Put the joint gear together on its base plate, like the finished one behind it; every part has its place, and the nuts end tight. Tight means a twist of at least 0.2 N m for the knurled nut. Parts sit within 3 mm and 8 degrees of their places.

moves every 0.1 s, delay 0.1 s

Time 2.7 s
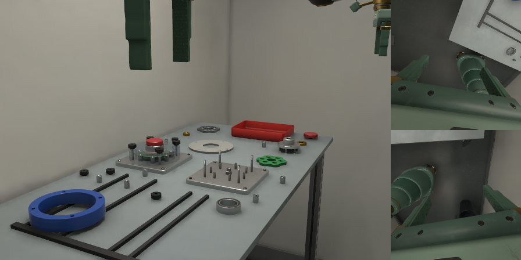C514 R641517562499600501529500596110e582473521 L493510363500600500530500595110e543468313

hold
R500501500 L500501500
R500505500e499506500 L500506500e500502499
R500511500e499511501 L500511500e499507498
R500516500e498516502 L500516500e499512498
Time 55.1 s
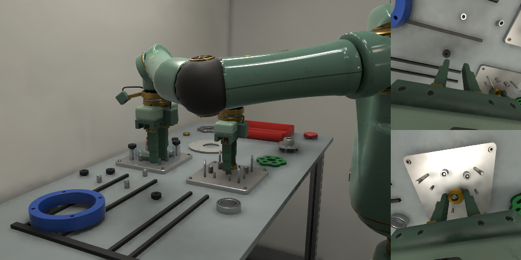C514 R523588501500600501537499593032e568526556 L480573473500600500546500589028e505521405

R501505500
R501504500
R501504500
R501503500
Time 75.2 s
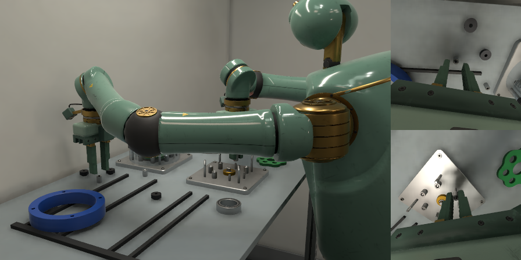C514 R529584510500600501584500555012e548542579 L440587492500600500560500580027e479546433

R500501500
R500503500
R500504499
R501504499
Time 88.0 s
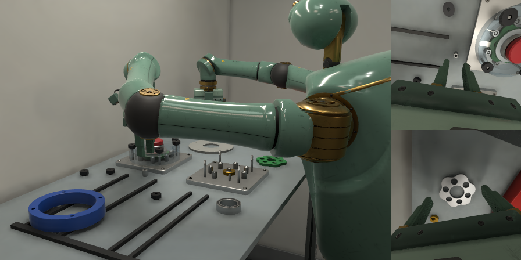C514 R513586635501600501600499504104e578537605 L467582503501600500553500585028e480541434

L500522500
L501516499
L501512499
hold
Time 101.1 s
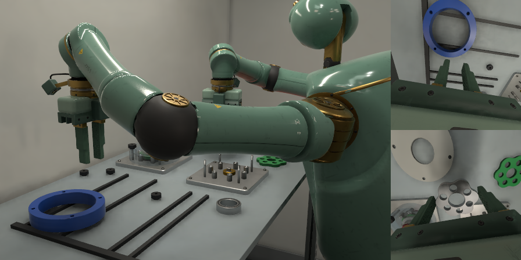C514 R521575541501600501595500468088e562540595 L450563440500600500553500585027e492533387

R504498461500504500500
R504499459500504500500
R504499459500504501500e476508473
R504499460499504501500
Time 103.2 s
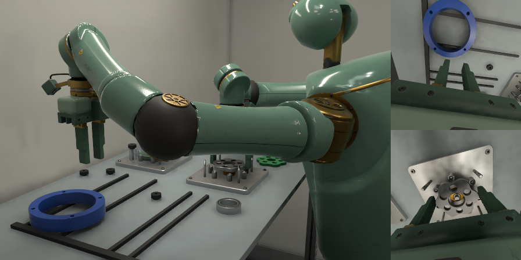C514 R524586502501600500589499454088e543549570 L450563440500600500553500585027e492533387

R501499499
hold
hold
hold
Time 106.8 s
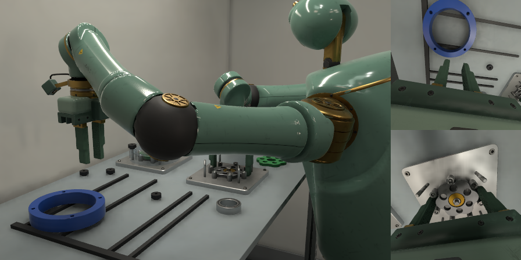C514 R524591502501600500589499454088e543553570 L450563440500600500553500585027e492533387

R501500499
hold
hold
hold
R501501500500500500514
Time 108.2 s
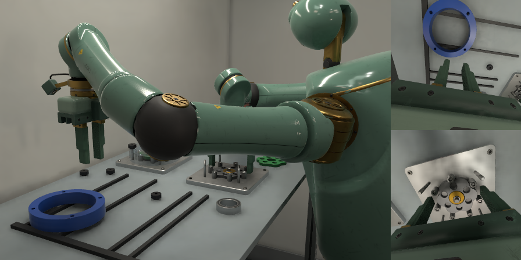C514 R524586501500600500589500454097e542549569 L450563440500600500553500585027e492533387

R498469512500497500500
R494473525500494500500
R491484536500491500500e516487526
R488494543500489500500
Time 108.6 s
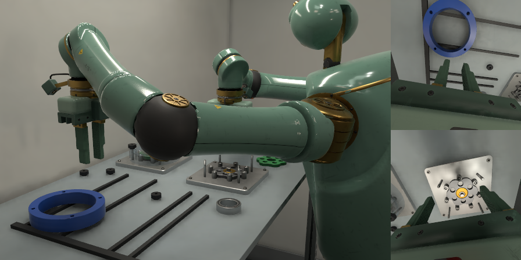C514 R522575511500600500592500462097e546540576 L450563440500600500553500585027e492533387

R488499545500488500500
R487500546501488500460
R487501546501488500460
R488501545500488500460
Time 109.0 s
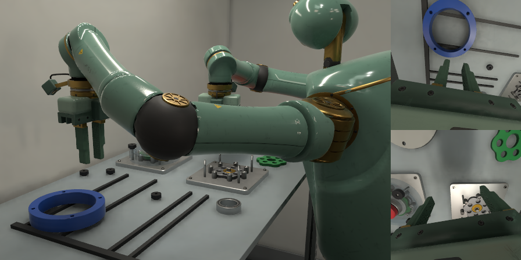C514 R516576530501600501598500479068e556537589 L450563440500600500553500585027e492533387

R488500545500488500474
R488500546501488500500e519496516
R489499546501488500500
R489498547500488500500
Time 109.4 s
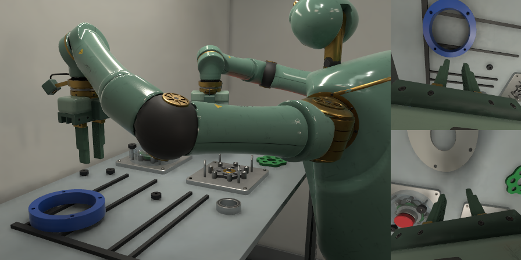C514 R511576550501600500600499497042e565535596 L450563440500600500553500585027e492533387

R489499546500489501500
R488501546501488501500
R488500546501488500500
R488499545501488500500
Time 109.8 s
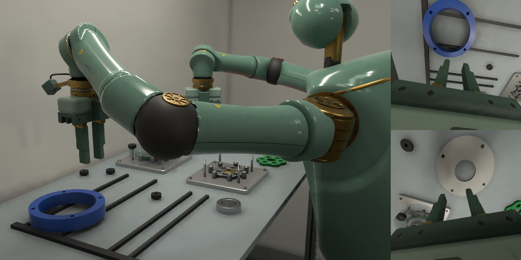C514 R505576570501600500599499514042e570532600 L450563440500600500553500585027e492533387

R488499546501488500500
R488500546501488501500
R488500546500488501500
R488499546500488500500
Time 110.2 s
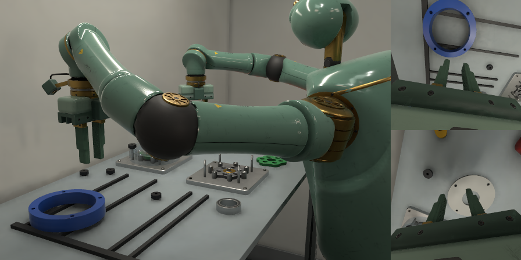C514 R500576590500600500595500532042e571530600 L450563440500600500553500585027e492533387

R488500546501488500500
R488502544501488501500
R489507539501489501500
R491514531501491500500
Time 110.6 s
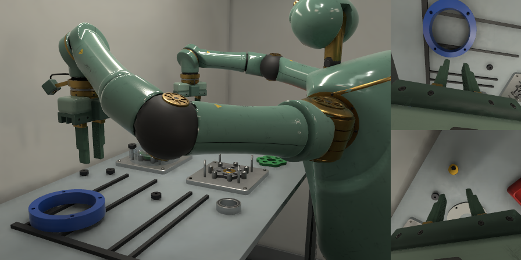C514 R495577609500600500588500547042e565530596 L450563440500600500553500585027e492533387

R494521517501495500500
R496524505
R498521500
R499515500
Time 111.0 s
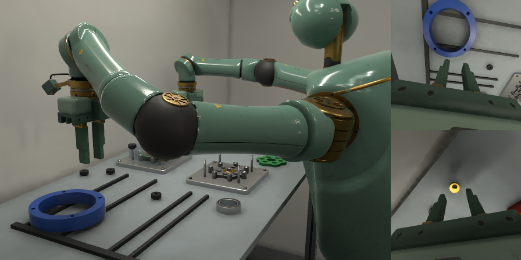C514 R493587614500600500586500551042e562535594 L450563440500600500553500585027e492533387

R500508500
hold
hold
hold
R499502500
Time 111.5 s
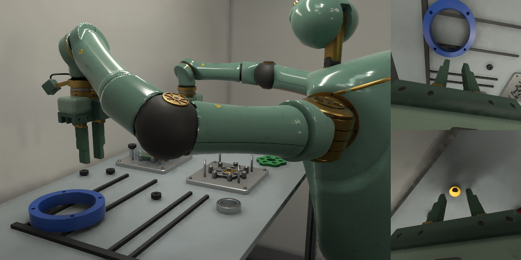C514 R493589614500600501586500551042e562536594 L450563440500600500553500585027e492533387

R499506501
R499508501
R499509501
R500507500
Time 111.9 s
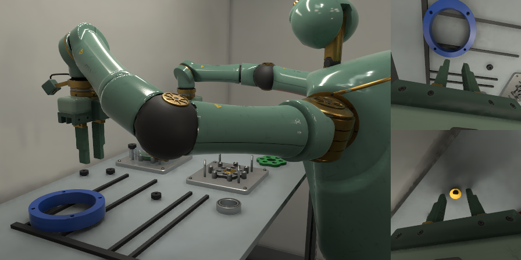C514 R492592614500600501586500551042e561538594 L450563440500600500553500585027e492533387

R500505499
hold
R500501500
R501500500500500500460
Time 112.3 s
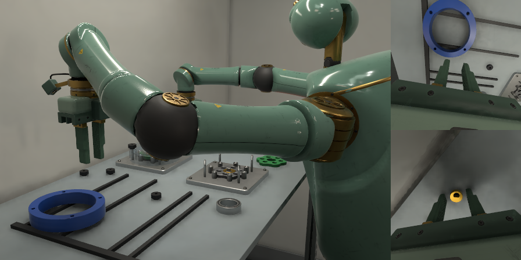C514 R492594614500600501586500551042e561539594 L450563440500600500553500585027e492533387

R501499500500500500460
R501499500500500500475
hold
hold
hold
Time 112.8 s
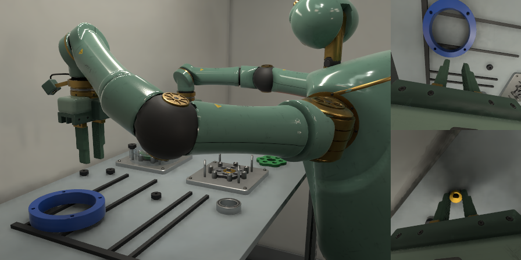C514 R492594614500600501586500551025e561539594 L450563440500600500553500585027e492533387

R500492500
R499485500
R500476499
R501470499
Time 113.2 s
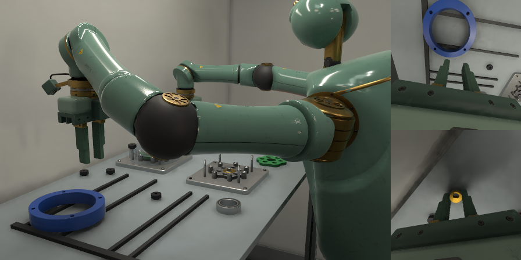C514 R492589614500600501586500551025e561536593 L450563440500600500553500585027e492533387

R501464495
R502464488500502500500
R507475475500505500500e513489509
R512489463500507500500
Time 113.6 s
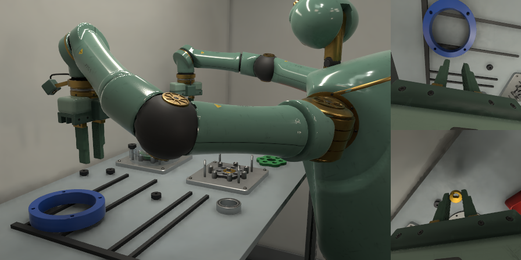C514 R493575609500600501588500548025e563529594 L450563440500600500553500585027e492533387

R513497457500507500500
R513499455499507500500
R512500454499508499500
R512500454499508499500
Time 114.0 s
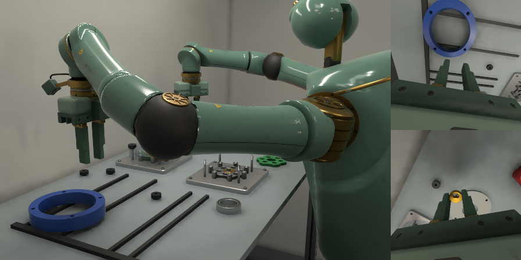C514 R498575590500600502592500538025e569529599 L450563440500600500553500585027e492533387

R512500454499508500500
R513500454499508500500
R513499454499508500500
R512499453499508500500
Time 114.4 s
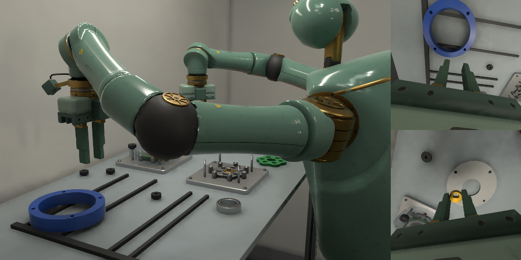C514 R503575571500600502596500527025e569530599 L450563440500600500553500585027e492533387

R511499453499508500500e489507494
R512499454499508499500
R512500455499508499500
R512500455500508500500
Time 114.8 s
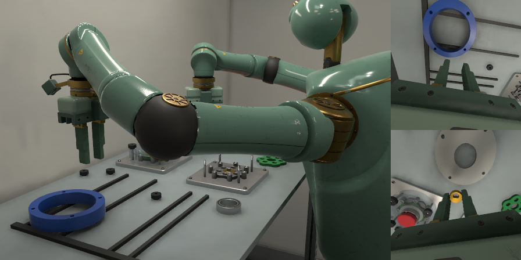C514 R508574551500600501599500515025e564532595 L450563440500600500553500585027e492533387

R513500454500507500500
R513501454499507500500
R512500455499508500500
R512500455499508500500e479509479
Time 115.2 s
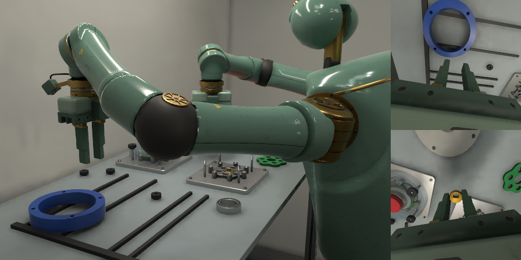C514 R514575532500600501600500504025e556534588 L450563440500600500553500585027e492533387

R513500455500508500500
R513500455500508500500
R512500455499508500500
R511501456499507500500
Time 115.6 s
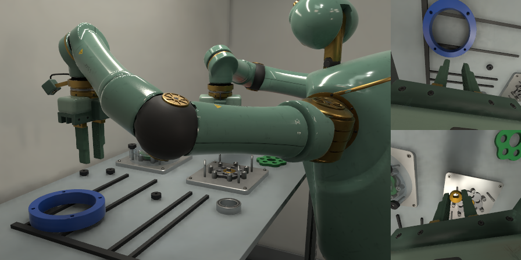C514 R519575513500600501600500492025e547537577 L450563440500600500553500585027e492533387

R510504459500506500500
R508509465500506500500e485513473
R504516479
R501521492
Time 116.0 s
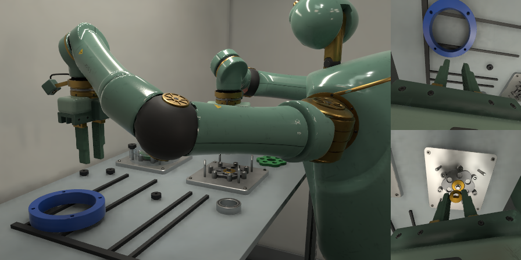C514 R522579498501600501599500484025e541541566 L450563440500600500553500585027e492533387

R501519499
R502514501
R502508500
hold
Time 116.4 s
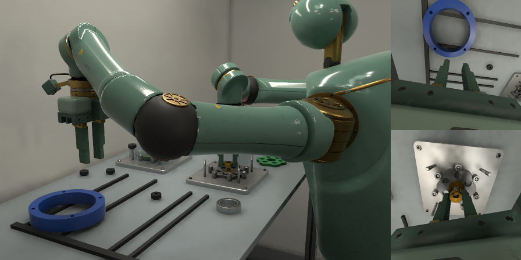C514 R522586498500600501599500484025e541546566 L450563440500600500553500585027e492533387

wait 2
R500499501
R500500501
R501500501500501500500
R501501501
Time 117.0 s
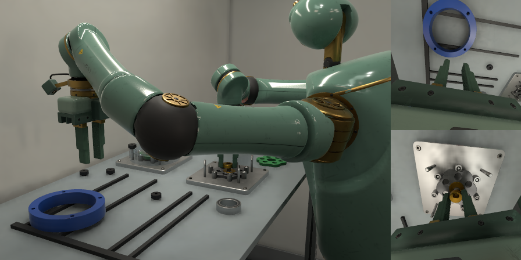C514 R522586498501600501599500484025e541546567 L450563440500600500553500585027e492533387

hold
R501500500
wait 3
R501500500
R501501500
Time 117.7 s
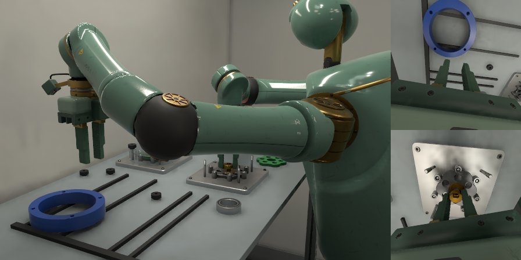C514 R522586499501600501599500483025e541546567 L450563440500600500553500585027e492533387

R501501500
R501502500
R501502500
R501503500
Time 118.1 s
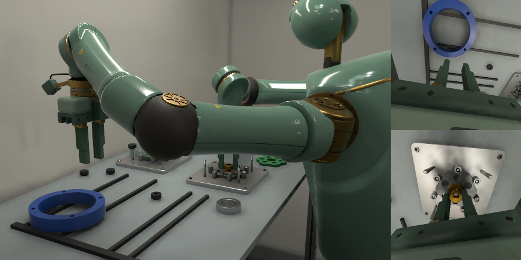C514 R523587499500600501599500483025e541547567 L450563440500600500553500585027e492533387

R501503500
R501502500
R501502500
R501502500
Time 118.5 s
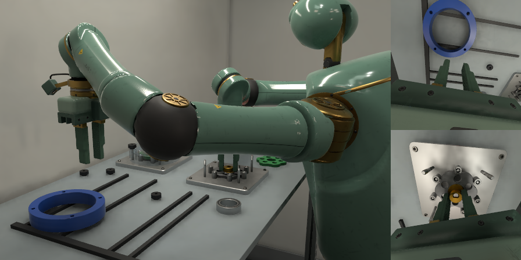C514 R523588499500600501599500483025e541548567 L450563440500600500553500585027e492533387

hold
R501501499
hold
hold
R501500500500500500516
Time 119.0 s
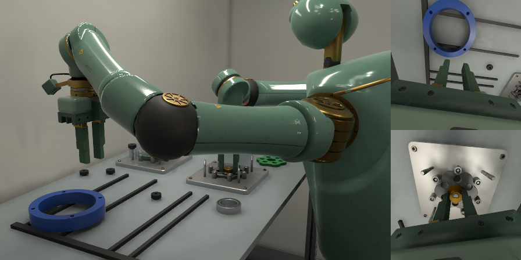C514 R523589499501600501599500483025e541548567 L450563440500600500553500585027e492533387

hold
hold
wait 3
R501495500
R501488500
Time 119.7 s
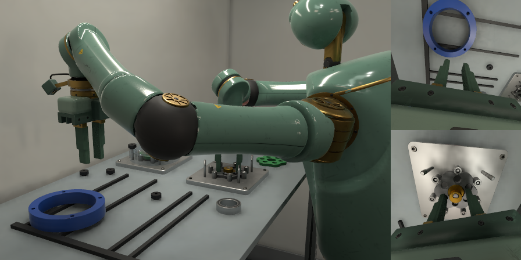C514 R523589499501600501599500483041e541547567 L450563440500600500553500585027e492533387

R500480500
R501474501
R505470506500499500500e502483504
R509469513
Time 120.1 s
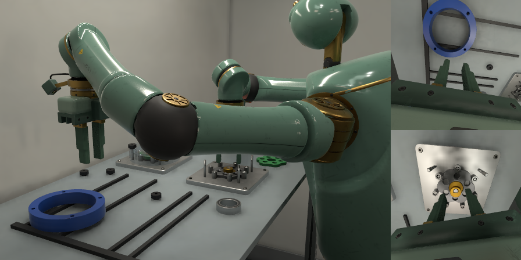C514 R523580499500600501599500483041e542541568 L450563440500600500553500585027e492533387

R514478524500497500500
R518490532500496500500
R520497536500496500500
R519499536500496499540
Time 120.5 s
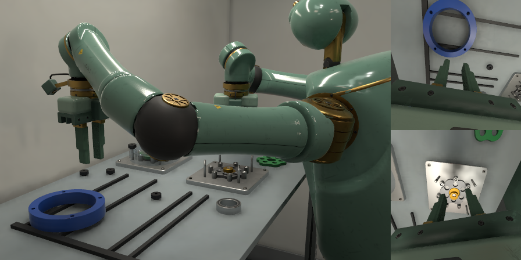C514 R529572510500600500599500488041e548537579 L450563440500600500553500585027e492533387

R518499536501496499540e525502532
R516498533501496500540
R515499528500496500521
R513499523500497499500
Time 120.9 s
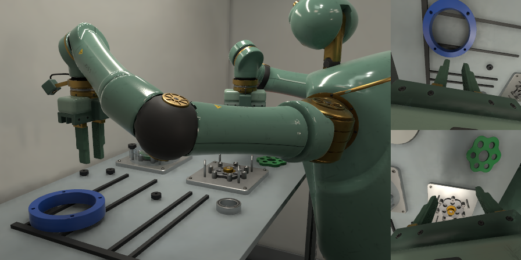C514 R536572525499600500600501494099e559538592 L450563440500600500553500585027e492533387

R510499518
R506499513501499500500
R503499506
hold
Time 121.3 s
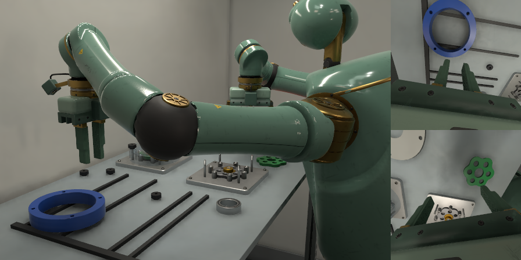C514 R539571532500600501600500496100e564537597 L450563440500600500553500585027e492533387

hold
R501500500
hold
R500500500 L500500500
R500500500e501501500 Le501498500
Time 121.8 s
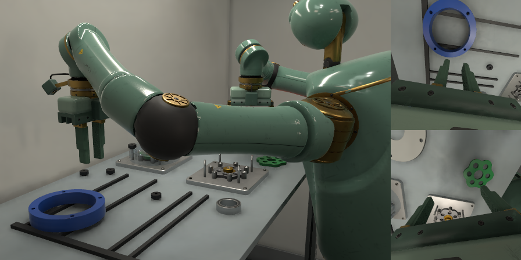C514 R539571532500600501600500496100e564537596 L450563440500600500553500585027e492533387

Re503500500 Le502496499
R501500500e505497499 Le502496499
Re506496499 L501500500e502495499
R500501500e507495499 Le503494499
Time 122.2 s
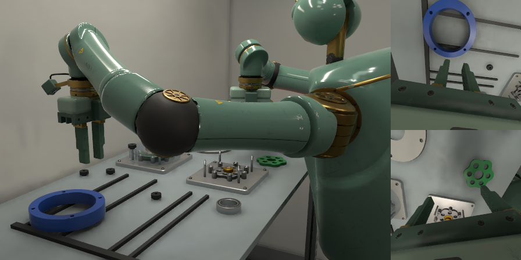C514 R539572532500600501600500496100e566536596 L450563440500600500553500585027e493531387

Re507494499 Le503493499
Re508493499 Le504492499
Re509492498 Le505491499
Re510491498 Le505489499
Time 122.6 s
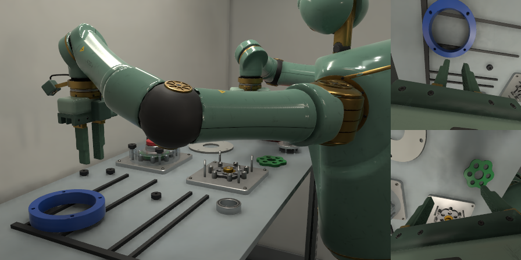C514 R539572532500600501600500496100e569533596 L450563440500600500553500585027e494528387

Re510491498 Le505489499
Re510491497 Le505490500
Re510490497 Le505489500
Re510490497 L501500500e505488500
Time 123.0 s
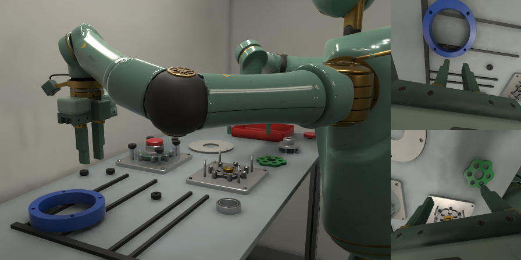C514 R539572532500600501600500496100e574529594 L450563440500600500553500585027e496523387

Re510490497 Le505488500
Re510489496 Le505487500
Re509489496 Le505487501
Re509489496 Le505487501
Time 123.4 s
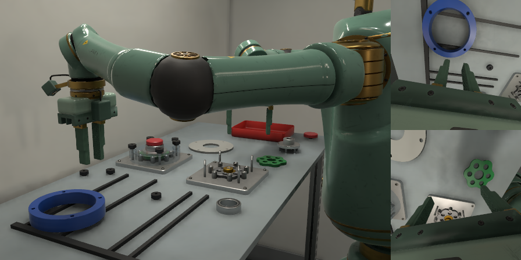C514 R539572532500600501600500496100e578524593 L450563440500600500553500585027e498517388

Re508489496 Le505488501
Re508489496 L500499499e505488501
R501499500e508490496 Le505488502
Re507491496 L501498500e504488502
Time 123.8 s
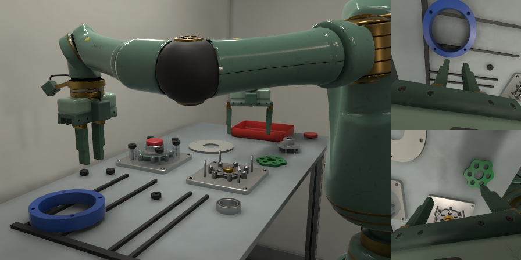C514 R539572532500600501600500496100e581520591 L450563440500600500553500585027e500512389

Re506492496 Le503490501
Re504493497 Le503493501
R500498499e503494498 Le502494501
Re503496498 Le502495501
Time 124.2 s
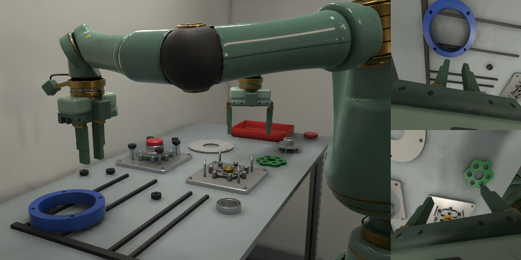C514 R539572532500600501600500496100e583517590 L450563440500600500553500585027e501509389

L500498500
hold
hold
hold
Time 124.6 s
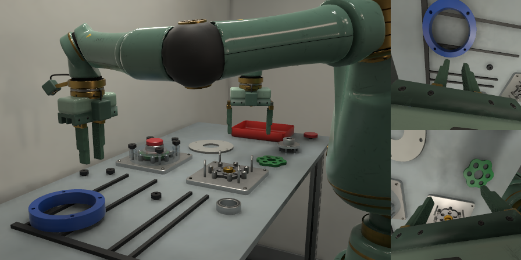C514 R539572532500600501600500496100e583516589 L450563440500600500553500585027e501508390

hold
R507502502500498500500
R513506503500496500500
R520511505500494500500
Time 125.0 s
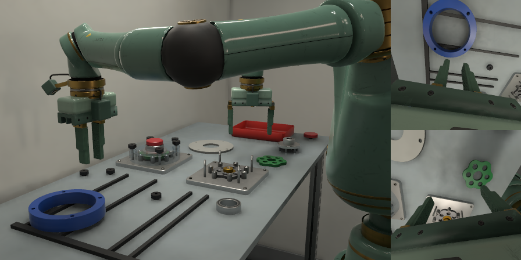C514 R542573533500600501600500499100e585517590 L450563440500600500553500585027e501508390

R525514506500493500500
R530517507500491500500
R531520507500490500500
R522522505500493500500
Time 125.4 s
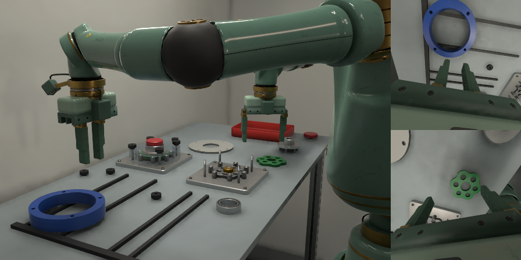C514 R553580536500600501599500512100e594519595 L450563440500600500553500585027e501508390

R513523502500497499500
R505520501500499499500
R501514500
R501508500
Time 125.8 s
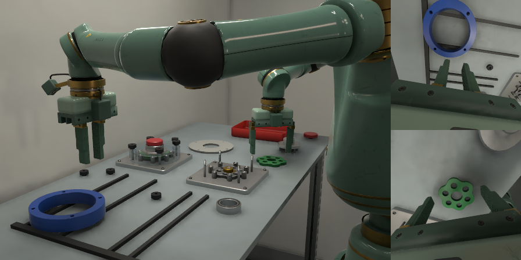C514 R557589536501600501599499515100e597523595 L450563440500600500553500585027e501508390

hold
hold
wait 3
R499499500
hold
